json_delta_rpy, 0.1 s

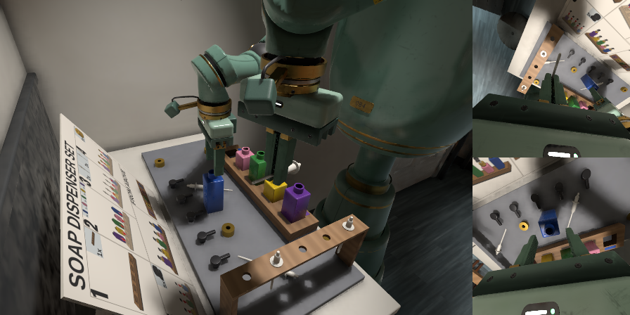R 472 -97 149, 0 0 -100, -14 -99 0, 56. L 489 141 282, 0 1 -100, 34 -94 -1, 3. Base. Camera 687 368 493, -42 -73 -54, -88 48 4

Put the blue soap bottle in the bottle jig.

{"right": {"position": {"x": 0.5, "y": 0.3, "z": 0.0}}, "left": {"grip": 0.00}}
